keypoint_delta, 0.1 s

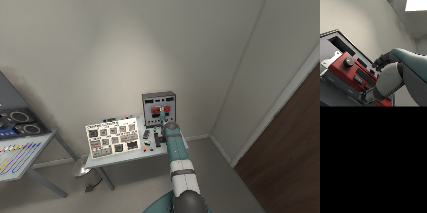R 8 661 879, -12 11 99, 3 -99 12, 71, tips 15 4 125, 21 90 125, 4 90 125. Base. Head -28 35. Camera 916, 0 57 82, 100 0 0

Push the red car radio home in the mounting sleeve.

R505494480500505500500496501t500499500i500500500m500500500 B500500500
